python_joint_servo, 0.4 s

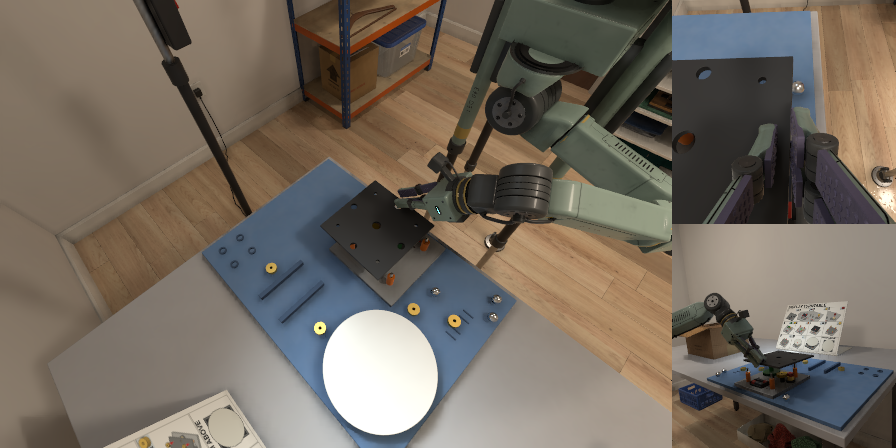R joints -88 80 73 138 57 72 42, 530 -52 120, 5 -71 -70, -100 -1 -6, 9. Torso joints 555. Base. Camera 894 138 666, -34 -40 -85, -71 70 -4
arm.servo_j([-1.543, 1.400, 1.266, 2.408, 0.995, 1.257, 0.728])
arm.gripper.move(0.009)
torso.move(0.555)
base.move(0.000, 0.000, 0.000)

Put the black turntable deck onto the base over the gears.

arm.servo_j([-1.626, 1.360, 1.291, 2.400, 0.990, 1.324, 0.808])
arm.gripper.move(0.000)
